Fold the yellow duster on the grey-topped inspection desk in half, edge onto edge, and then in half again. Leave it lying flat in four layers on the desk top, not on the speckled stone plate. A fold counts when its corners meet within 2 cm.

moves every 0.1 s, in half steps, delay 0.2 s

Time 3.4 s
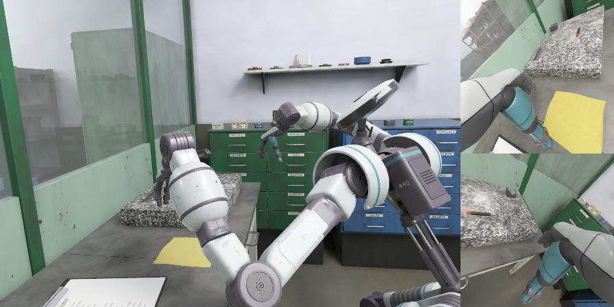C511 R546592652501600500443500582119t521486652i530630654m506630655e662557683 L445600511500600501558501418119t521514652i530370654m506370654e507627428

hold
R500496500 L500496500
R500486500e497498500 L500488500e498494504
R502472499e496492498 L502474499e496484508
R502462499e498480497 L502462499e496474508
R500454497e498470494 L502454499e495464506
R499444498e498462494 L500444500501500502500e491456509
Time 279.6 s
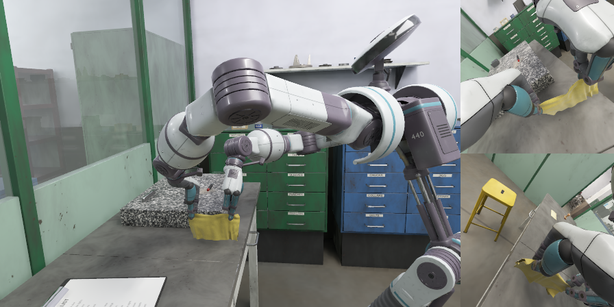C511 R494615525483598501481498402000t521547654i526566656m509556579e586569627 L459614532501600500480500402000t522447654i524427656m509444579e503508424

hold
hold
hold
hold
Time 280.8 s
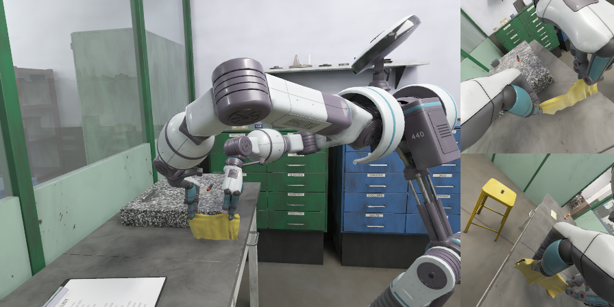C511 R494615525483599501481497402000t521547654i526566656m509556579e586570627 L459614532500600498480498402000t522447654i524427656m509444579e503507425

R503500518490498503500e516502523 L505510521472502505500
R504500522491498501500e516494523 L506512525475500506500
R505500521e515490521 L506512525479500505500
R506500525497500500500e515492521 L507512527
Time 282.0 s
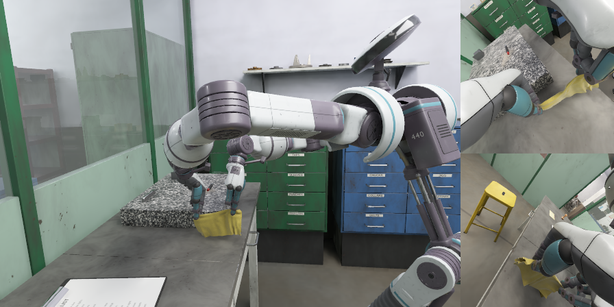C511 R496615537482598497481494402000t521547654i526566656m509556579e593568636 L462620544496598482480481404000t522447654i524427656m509444579e494518434

L500502503
hold
hold
hold
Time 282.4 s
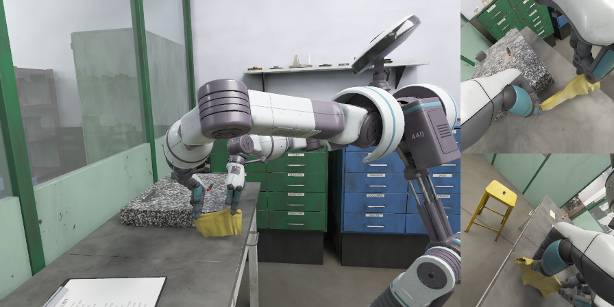C511 R496615537482598498481494402000t521547654i526566656m509556579e593567636 L462620545497599483479483404000t522447654i525427656m509444579e494517434

hold
L500500500
hold
hold
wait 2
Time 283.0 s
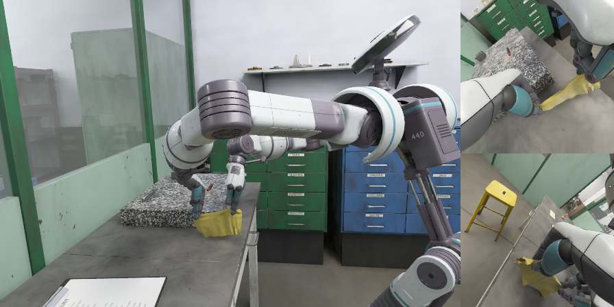C511 R496615537482598498481494402000t521547654i526566656m509556579e593567636 L462620544497599483479483404000t522447654i524427656m509444579e494517434

L502498499
R499500496 L500490493503500500500
R500500490 L497482485506500498500
R498500480497500500500 L493472473509500499500
R496502471493498500500 L492468464510498497500
R492504461490498503500 L490466455
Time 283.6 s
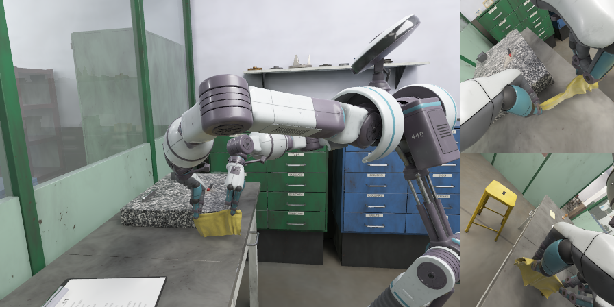C511 R496615536482598498481494402000t521547654i526566656m509556579e592568635 L461618543497599486479486403000t522447654i524427656m509444579e496512432

R492508459488498504500 L492470454
R491508460485498503500e496530481 L494476457
R492508461485498503500 L496482464
R495508472487498502500 L497488475
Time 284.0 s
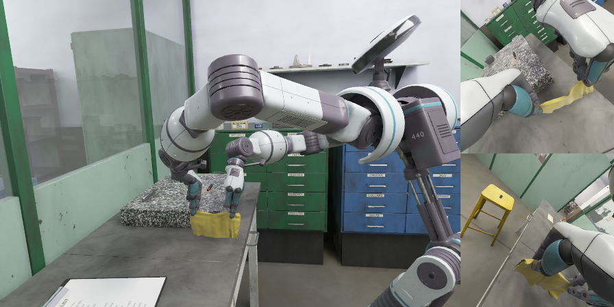C511 R495616529481598491482488402000t521547654i526566656m509556579e591572632 L460612535498599490480490403000t522447654i525427656m509444579e501504429

R496510481490498503500 L498492484
R498512494 L501494494
R500514500 L503498500
R501514509 L505500504
